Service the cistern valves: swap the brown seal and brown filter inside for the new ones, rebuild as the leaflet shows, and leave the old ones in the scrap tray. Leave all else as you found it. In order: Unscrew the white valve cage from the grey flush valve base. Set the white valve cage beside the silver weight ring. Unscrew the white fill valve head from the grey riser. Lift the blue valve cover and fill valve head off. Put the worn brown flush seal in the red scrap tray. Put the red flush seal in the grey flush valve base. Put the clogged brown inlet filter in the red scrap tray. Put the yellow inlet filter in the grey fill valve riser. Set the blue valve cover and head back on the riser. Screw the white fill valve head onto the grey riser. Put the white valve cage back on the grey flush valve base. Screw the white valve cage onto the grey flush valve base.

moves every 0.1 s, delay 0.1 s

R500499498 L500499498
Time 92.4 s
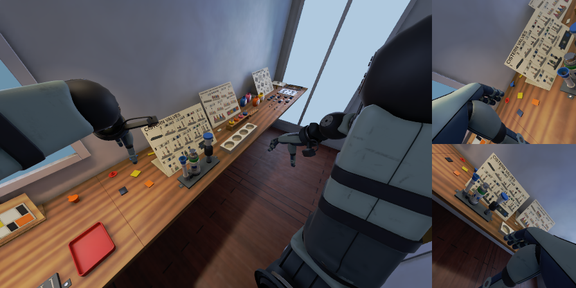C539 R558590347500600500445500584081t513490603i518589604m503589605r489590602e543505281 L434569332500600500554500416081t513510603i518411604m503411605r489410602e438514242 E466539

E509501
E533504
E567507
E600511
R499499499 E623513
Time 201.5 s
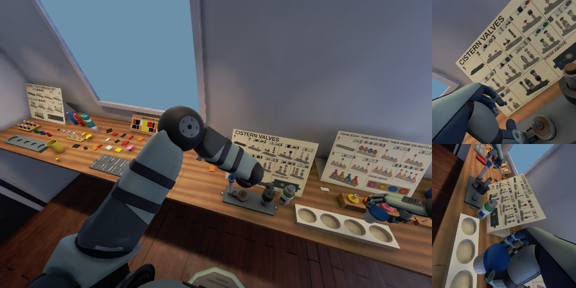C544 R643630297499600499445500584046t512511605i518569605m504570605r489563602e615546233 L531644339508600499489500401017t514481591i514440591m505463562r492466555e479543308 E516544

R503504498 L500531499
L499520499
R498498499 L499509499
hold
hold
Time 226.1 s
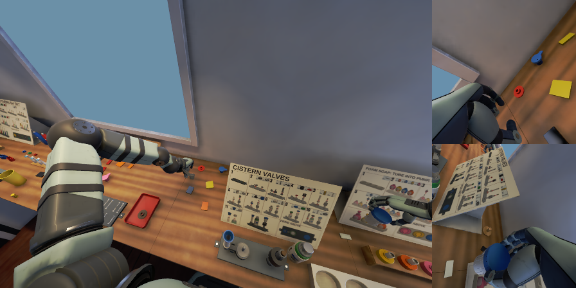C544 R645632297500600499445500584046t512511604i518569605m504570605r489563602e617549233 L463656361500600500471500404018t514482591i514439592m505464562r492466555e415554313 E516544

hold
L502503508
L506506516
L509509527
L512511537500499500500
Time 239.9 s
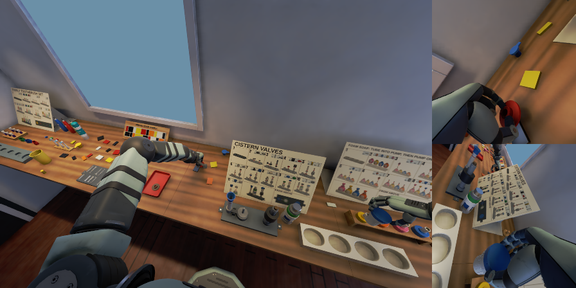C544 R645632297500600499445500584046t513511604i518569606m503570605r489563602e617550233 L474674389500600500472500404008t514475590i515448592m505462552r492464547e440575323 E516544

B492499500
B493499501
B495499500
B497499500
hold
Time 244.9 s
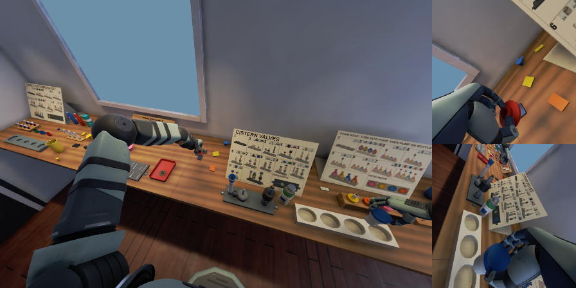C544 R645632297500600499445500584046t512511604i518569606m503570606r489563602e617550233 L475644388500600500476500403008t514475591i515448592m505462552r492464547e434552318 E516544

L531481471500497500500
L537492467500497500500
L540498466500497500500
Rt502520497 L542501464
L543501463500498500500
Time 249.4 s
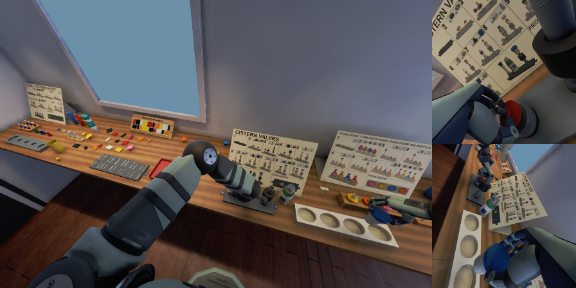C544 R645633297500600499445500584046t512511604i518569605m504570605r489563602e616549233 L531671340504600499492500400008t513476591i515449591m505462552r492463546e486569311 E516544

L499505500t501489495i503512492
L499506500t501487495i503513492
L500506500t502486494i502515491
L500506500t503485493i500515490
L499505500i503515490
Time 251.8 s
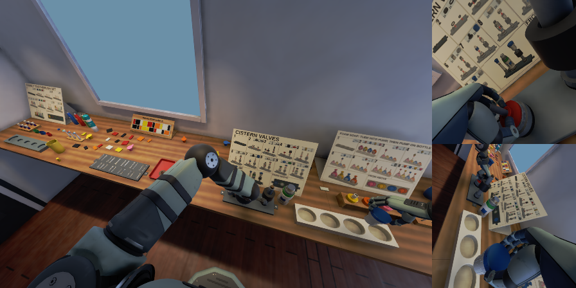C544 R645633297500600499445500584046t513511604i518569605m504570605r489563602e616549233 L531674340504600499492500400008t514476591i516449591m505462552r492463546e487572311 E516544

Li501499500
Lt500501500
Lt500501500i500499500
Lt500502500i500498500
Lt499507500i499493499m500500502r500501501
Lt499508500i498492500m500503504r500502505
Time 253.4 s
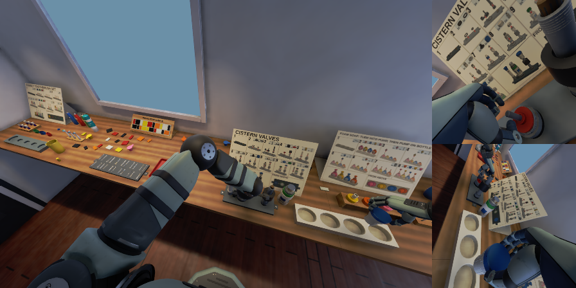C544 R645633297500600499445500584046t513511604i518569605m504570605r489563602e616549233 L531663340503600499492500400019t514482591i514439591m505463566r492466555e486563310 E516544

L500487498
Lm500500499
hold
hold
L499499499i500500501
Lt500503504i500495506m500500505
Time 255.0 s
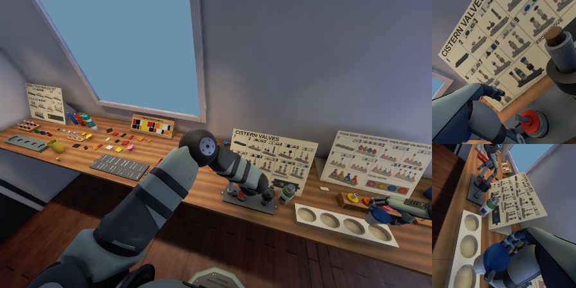C544 R645633297500600499445500584046t513511604i518569605m504570605r489563602e616549233 L532657340500600499492499400081t513508604i520412605m505413605r492466555e486558309 E516544

L501472498501505500500t500488500i500509500m500511500
L505464496500508500500t500489500i500510500m500511500
L513461495500511500500t500489500i500510500m500511500
L522463493500513500500t500489500i500511500m500511500
L531468490500514500500t500493500i500511500m500511500
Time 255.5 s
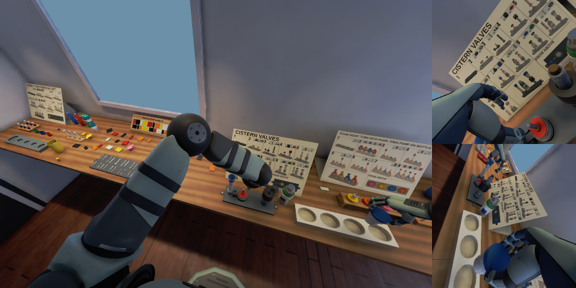C544 R645633297500600499445500584046t513511604i518569605m504570605r489563602e617549233 L536641338500600500478500402049t513490605i520427605m505430605r492466555e482547308 E516544

L538473488500515500500t500496500i500510500m500505500
L541478487500515500500t500497500i500505500m500504500
L539483489500514499500t500501500i500501500m500501500
L529494491500512499500t500492499i500504499m500505499r500500499e511508496
L517507494500509500500t500499500i500501500m500501500r500500501e507516503
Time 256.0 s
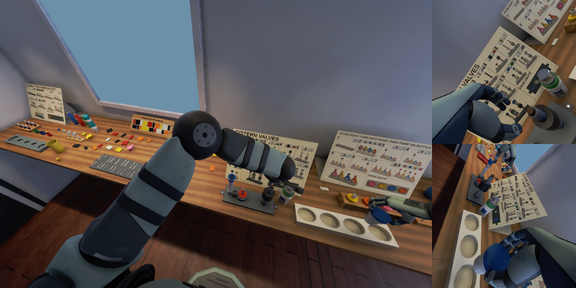C544 R645633297500600499445500584046t513511604i518569605m504570605r489563602e616549233 L556629333500600500453500411034t513485605i520438605m505438605r492466555e487542301 E516544

L507513497500505500500t500494499i500504499m500503499r500499500e503518507
L501513500t500501500i500499500m500499500r500500501e503516506
L499508501e502511504
Lm500498501e502506501
L498500498
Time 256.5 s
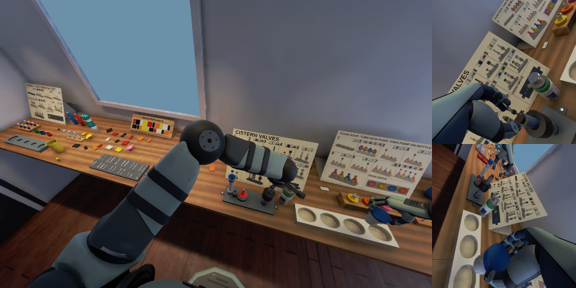C544 R645633297500600499445500584046t513511604i518569605m504570605r489563602e616549233 L560634332500600500448499415029t513481604i520439605m505440605r492466556e489548303 E516544

hold
hold
hold
L498506499
L497511498500501500500
L497512498
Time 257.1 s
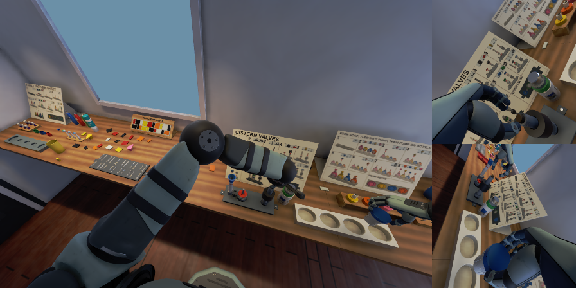C544 R645632297500600499445500584046t513511604i518569605m504570605r489563602e616549233 L560635332500600500448500415031t513482604i520439605m505439605r492466556e489549303 E516544

L497510499e500512505
L498508498500500499500e499513506
L497506499e499511505
hold
Rt500522495i498488498m500493499r501499500
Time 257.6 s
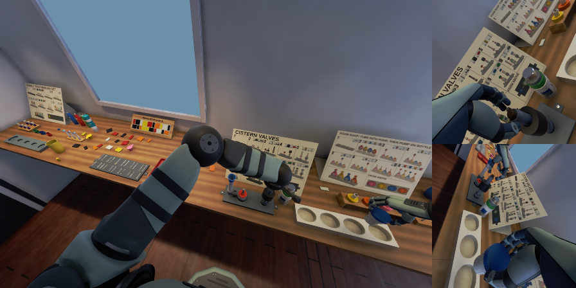C544 R645633297500600499445500584046t513511604i518569605m504570605r489563602e616549233 L559641331500600500447500415031t513482604i520439605m505439605r492466556e489553306 E516544

hold
L499500499t500497500i500502500m500504500
Lt500496500i500504500m500505500
Rt501521496i500488499r501498500 Lt500496500m500505500
Lt500496500i500504500m500505500
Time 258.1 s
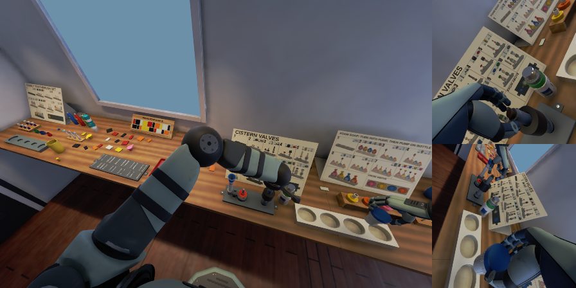C544 R645632297500600499445500584046t512511604i517569605m503570605r490564603e616549233 L559641332500600500447500415026t513480604i520441605m505442605r492466556e489554306 E516544

Lt500497500i500504500m500505500
Lt500497500m500505500
Rt501520497 Lt500497500i500504500m500505500
Lt500497500i500504500m500505500
Lt500496500i500504500m500503500
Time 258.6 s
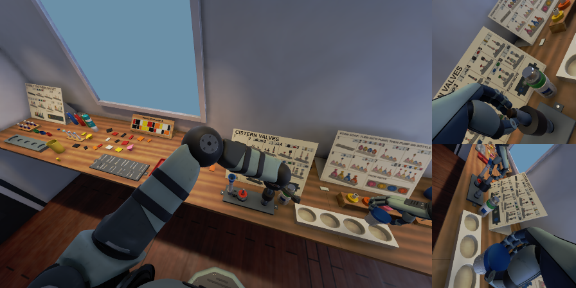C544 R645632297500600499445500584046t512511604i518569605m503570605r490564603e616549233 L559641332500600500447500415015t513475604i520446605m505449605r492466556e489554306 E516544

Li500504500m500500499
Lt500496500i500504500
Lt499500500i500501500m500502499
Lt500496499m500505499r500500499
Lt501492497i499503498m500507498r500500498
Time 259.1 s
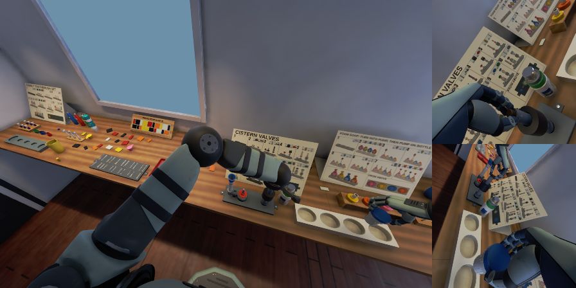C544 R645632297500600499445500584046t512511604i518569605m503570605r490564603e616549233 L559641332500600500447500415010t513472605i520450606m505449605r492466556e489554306 E516544

Rt501521496r500498500 Lt501489496i499505498m500508497r500500497
hold
Lr500500498
Rt501522496m500492499r500499500 Lr500500498
Lr500500498
Lr500500498
hold
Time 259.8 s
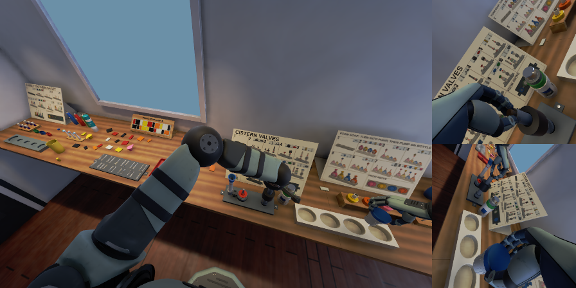C544 R645632297500600499445500584046t512511604i518569605m503570605r490564603e616549233 L559641332500600500447500415008t513471604i520450605m506450606r492466551e489554306 E516544

L498497498r500500498
L498493498
L499489498
L499486498r500499499
L498486499
L497485499t501495499i499503499m499503499r500499499
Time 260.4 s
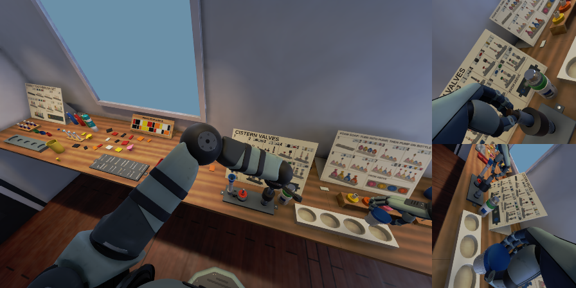C544 R645632297500600499445500584046t512511604i518569605m503570605r489564603e616549233 L559637331500600500447500415007t513470604i520450605m506452605r492466549e488551305 E516544

L498488500r500499499
L498493500
Lt501494498r500499499
hold
Lt501493498i500504499
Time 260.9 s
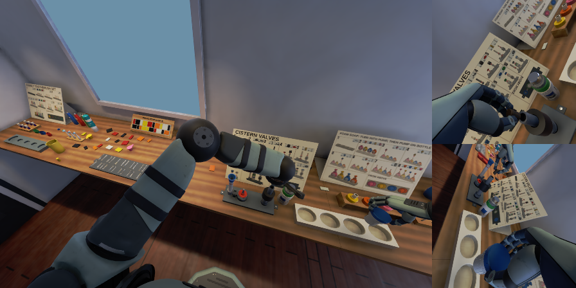C544 R645632297500600499445500584046t512511604i518569605m503570605r489564603e616549233 L559633331500600500447500415007t513471604i520450605m505453605r492465547e487549305 E516544

L494500501
L486500505500498500500t500493498i499505499
L474500510500496500500t500493498m500503498
L463500515500495500500t500492498
L455499518500495500500t501492498
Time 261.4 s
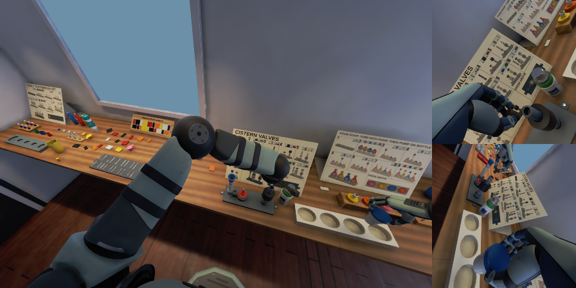C544 R645633297500600499445500584046t512511604i518569605m503570605r489564603e616549233 L553633334500600500450500414006t512470604i520450605m505453605r492464547e483548307 E516544

L451499519500494500500i499505498m500503499e465496515
L449499520500493500500i499506498
L448499521500493500500m500504499
L447500521500493500500t501491497
L447502520500493500500
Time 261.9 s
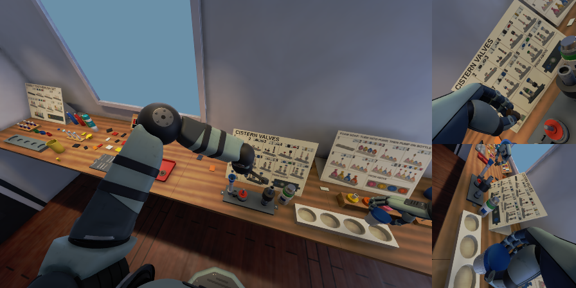C544 R645632297500600499445500584046t512511604i518569605m503570605r489564603e617549233 L529633345500600500460500408006t512470604i520450605m505453605r492464547e464544314 E516544

L447503520500494500500
L448502521500494501500e460503504
L448501521500493501500
L448502519500493500500
L449502518500493500500
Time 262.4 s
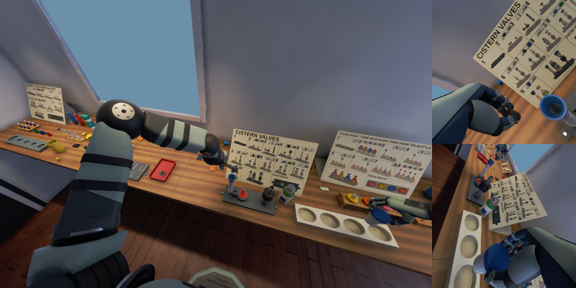C544 R645633297500600499445500584046t512511604i518569605m503570605r489564603e617550233 L502635356500600500471500404006t512470604i520450605m505453605r492464547e443544316 E516544

L449502518500493500500
L449502519500493500500
L448501520500493500500e465509493
L447501520500493500500
L447502518500494500500
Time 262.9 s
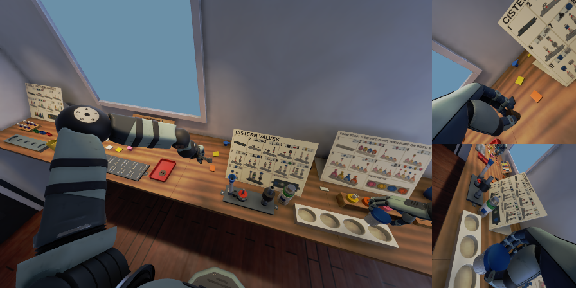C544 R645633297500600499445500584046t512511604i518569605m503570605r489564603e617550233 L476636367500600500483500401006t512470604i520450605m505453605r492464547e423546313 E516544

L448502519501494500500
L448502521501493500500
L448501521500493500500
L448501521500493500500
L449501520500493500500
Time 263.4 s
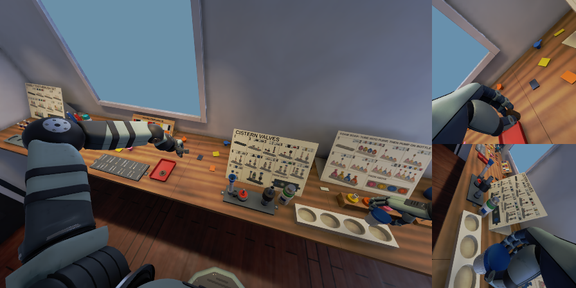C544 R645633297500600499445500584046t512511604i518569605m503570605r489564603e617550233 L449637378500600500495500400006t512470604i520450605m505453605r492464547e409550308 E516544

L450502519500493500500e489512497
L453505518501493500500
L456511517501492500500
L464522514500492500500t502491497i499507497
L476535509500493500500
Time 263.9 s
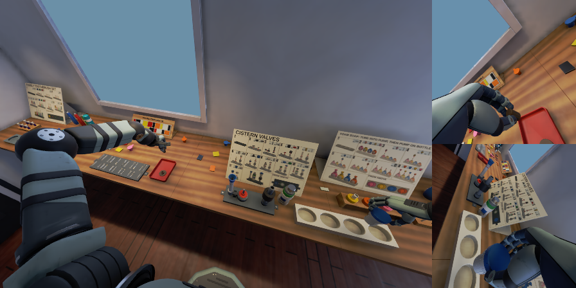C544 R645633297500600499445500584046t512511604i518569605m503570605r489564603e617550233 L424640389500600500509500400006t512470604i520450605m505453605r492464547e404556307 E516544

L486543504501494500500
L494546500501495500500
L499538499500496500500
L500527499
L501514499
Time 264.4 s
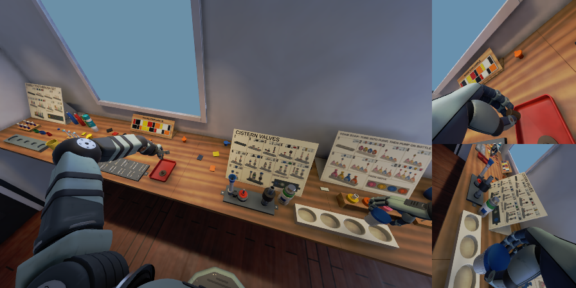C544 R645633297500600499445500584046t512511604i518569605m503570605r489564603e617550233 L417661391500600499519499402006t513470604i521451605m505453605r492464547e409568312 E516544

L500505499
L500500499
hold
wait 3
L500499499
hold
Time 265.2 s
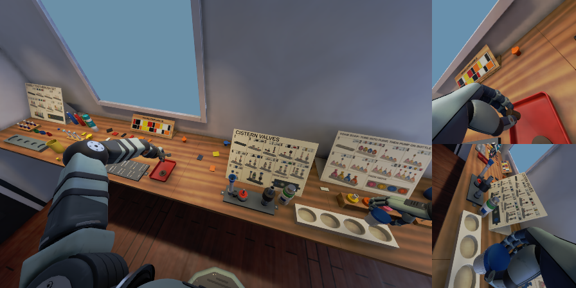C544 R645633297500600499445500584046t512511604i518569605m503570605r489564603e617550233 L417665391500600500519499402006t513470604i521451605m505453605r492464547e411571313 E516544

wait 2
L499508498
L499516497
L498522497
L497521498
L499518498
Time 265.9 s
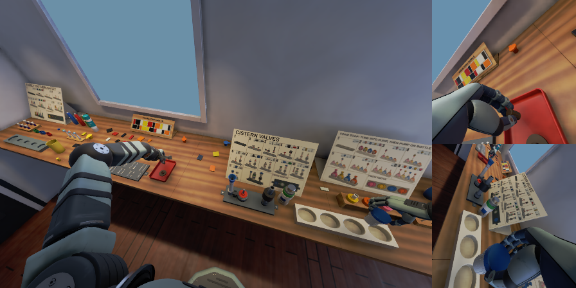C544 R645633297500600499445500584046t512511604i518569605m503570605r489564603e617550233 L417671391500600499519499402006t513470604i521451605m505453605r492464547e412575314 E516544

L500514498
L500509498
L500506498t501493498i498505498m500502499
Lt500498500i499502500m500501500
Lt500501500i500499500m500499500
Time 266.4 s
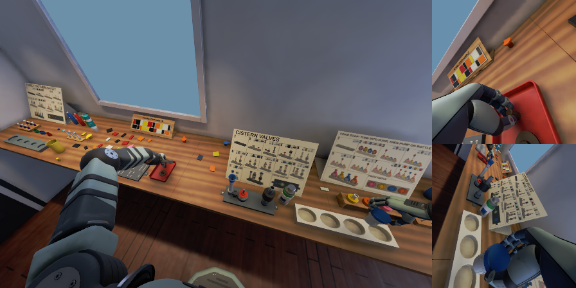C544 R645633297500600499445500584046t512511604i518569605m503570605r489564603e617550233 L417678391500600500519499402006t513470604i520451605m505453605r492464547e414580315 E516544

hold
Lt500501500m500499500
Rt502521496m502492499r499499499 Li500499500m500499500
Lt500503500i500497500m500496500
Lt500507500i500492500m500490500r500501502
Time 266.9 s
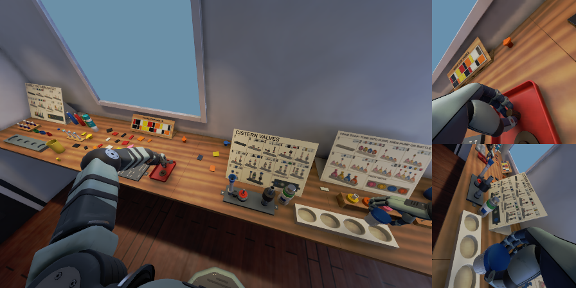C544 R645633297500600499445500584046t512511604i518569605m503570606r489564603e617550233 L417678391500600500519499402009t512472604i521449605m505452605r492464547e415580315 E516544

Rt501521496r500498500 Lt500510500i500490500m500487500r500501504
Lr500500505
Lr500501505
R499497498 Li499499500r500501504
R498491498m500492499r501500500 L500499500r500501503
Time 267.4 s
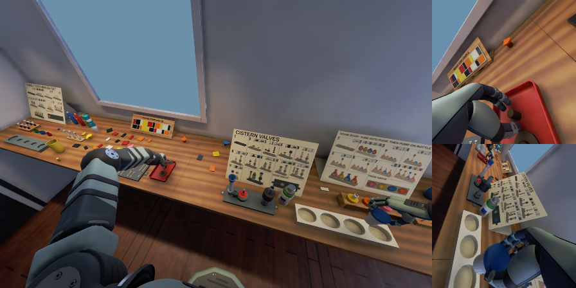C544 R645633297500600499445500584046t512511604i518569605m505570606r488563603e617550233 L417678391500600500519499402031t512482604i521439605m505439605r492465552e415580315 E516544

R496483497500501500500 L500497500
R494474495 L500490499r500500501
R494468494501502500500 L498481498r500500501
R494467495t501520496r500498499 L498473498e490483496
R494471496500501500500 L497469495500499500500
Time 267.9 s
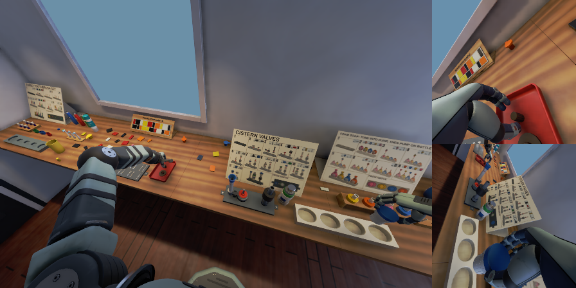C544 R644623295500600500447500584046t512511604i518569605m504570606r489563603e615543229 L417674391501600500519500402032t512483604i520438605m505438605r492466555e413577314 E516544

R495478498500501500500 L496465490500498500500
R497485499 L492466483500496500500
R498493499 L487473473500494501500
Rt501519497i499489499 L482481464500493501500
Rm500493499 L481487456500493500500
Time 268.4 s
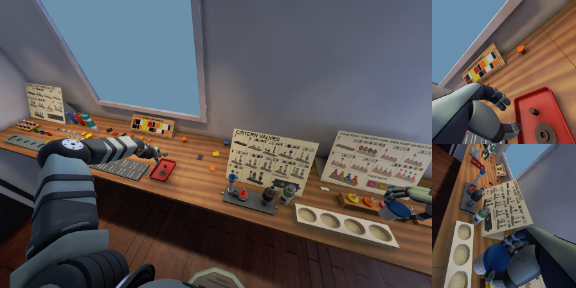C544 R642613295500600500448500585046t512511604i518569605m504570606r489563602e612537226 L414658384500600500525500403032t512483604i520438605m505438605r492466556e403564307 E516544

L481492453500494500500e463502462
L483494457499495500500
L484495466499496500500
L488497477500497500500
L493498486500498500500
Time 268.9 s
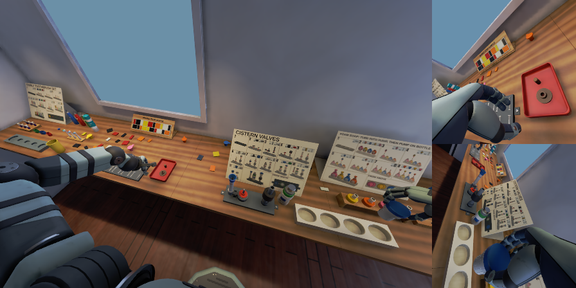C544 R642613295500600500448500585046t512511604i518569605m504570606r489563602e613537227 L405653363500600500535500406032t512483604i520438605m505438605r492466556e385566289 E516544

L497499493
R500499499t501520496i500488499m500492498
hold
L499499499
Rt501521496i499488499
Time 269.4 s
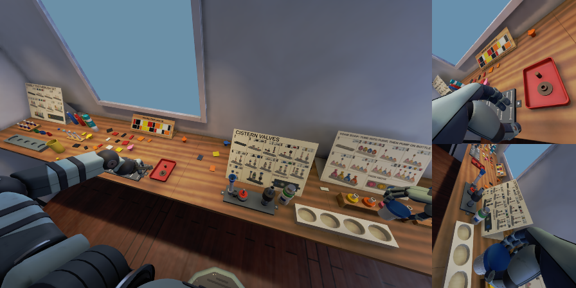C544 R642613295500600500448500585046t512511604i518569605m504570605r489563602e613537227 L403653360500600500536500407032t512483604i520438605m505438605r492466556e382569284 E516544

hold
hold
R500499499 L500499499
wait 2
R500500498
hold
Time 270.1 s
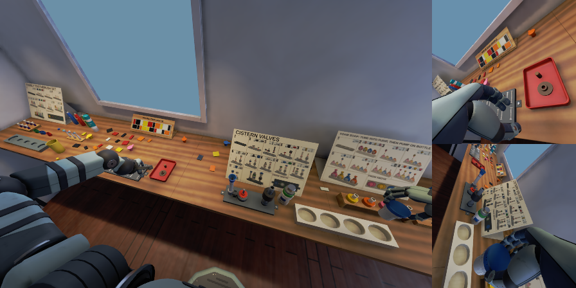C544 R642613295500600500448500585046t512511604i518569606m504570605r489563602e613537227 L403653360500600500536500407032t512483604i520438605m505438605r492466556e382569284 E516544

B500502500
B500503500
B500504500
B500506500
B500507500
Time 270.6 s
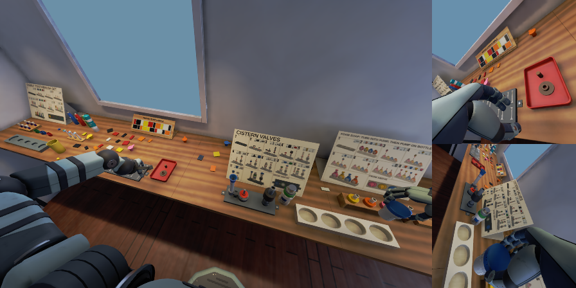C544 R642614295500600500448500585046t512511604i518569606m504570605r489563602e613537227 L403653360500600500536500407032t512483604i520438605m505438605r492466556e382569284 E516544

B500508500
B500509500
B500510500
B500510500
B500510500
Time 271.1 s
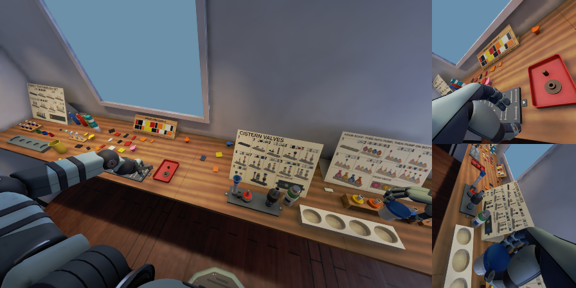C544 R642614295500600500448500585046t512511604i518569606m504570605r489563602e613537227 L403653360500600500536500407032t512483604i520438605m505438605r492466556e382569284 E516544

B500511500
B500511500
B500511500
B500510500
B500509501
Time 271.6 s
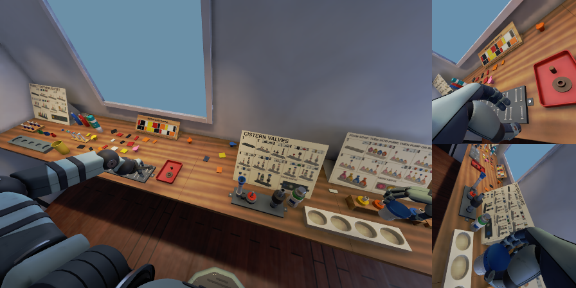C544 R642613295500600500448500585046t512511604i518569606m504570605r489563602e613537226 L403653360500600500536500407032t512483604i520438605m505438605r492466556e382569284 E516544

B500508501
B500508500
R500499499 B500507499
B500506500
B500504500
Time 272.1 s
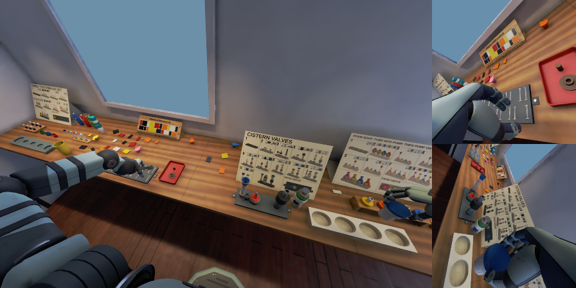C544 R642613295500600500448500585046t512511604i518569606m504570605r489563602e613537227 L403653360500600500536500407032t512483604i520438605m505438605r492466556e382569284 E516544

B500503500
hold
hold
B500501500
B500503500
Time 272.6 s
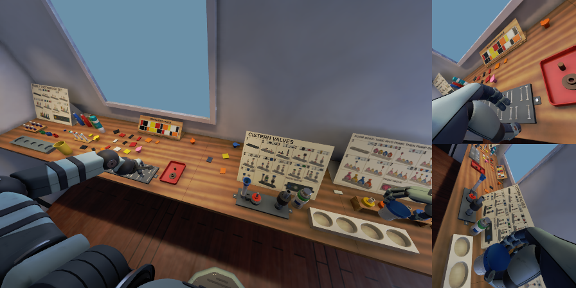C544 R642613295500600500448500585046t512511604i518569606m504570605r489563602e613537227 L403653360500600500536500407032t512483604i520438605m505438605r492466556e382569284 E516544

B500505500
B500507500
B500508500
Rt500521497r501499500 B500508500
B500509501
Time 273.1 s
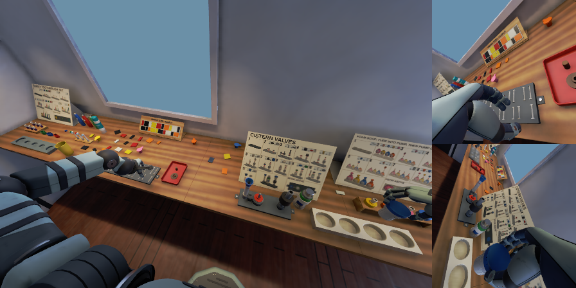C544 R642613295500600500448500585046t512511604i518569606m504570605r489563602e613537227 L403653360500600500536500407032t512483604i520438605m505438605r492466556e382569284 E516544

B500510501
B500511500
B500511500
B500511500
B500510500
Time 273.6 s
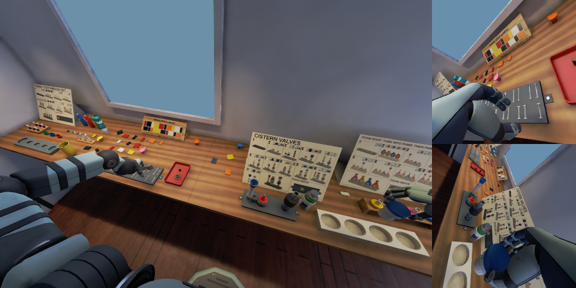C544 R642613295500600500448500585046t512511605i518569606m504570605r489563602e613537226 L403653360500600500536500407032t512483604i520438605m505438605r492466556e382569284 E516544

Rt501522496 B500509500
B500509500
B500508500
B500507500
B501505500
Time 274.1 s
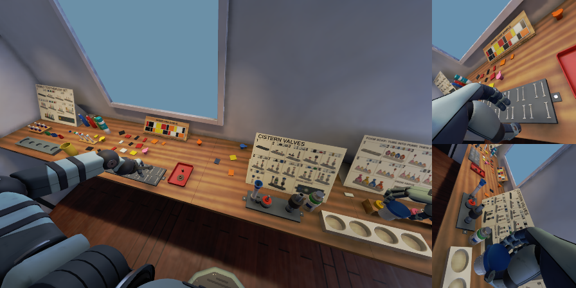C544 R642613295500600500448500585046t512511605i518569606m504570605r489563602e613537227 L403653360500600500536500407032t512483604i520438605m505438605r492466556e382569284 E516544

B500504500
B500503500
hold
hold
B500502500
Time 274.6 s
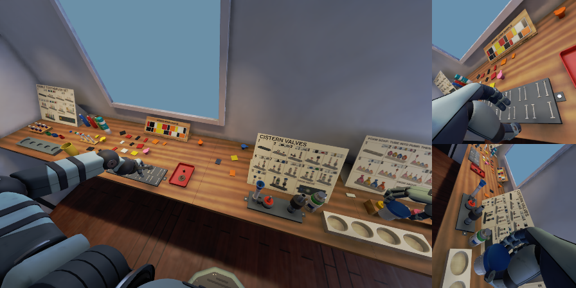C544 R642613295500600500448500585046t512511605i518569606m504570605r489563602e613537227 L403653360500600500536500407032t512483604i520438605m505438605r492466556e382569284 E516544

B500504500
B500505500
B500506500
B500508500
B500509500
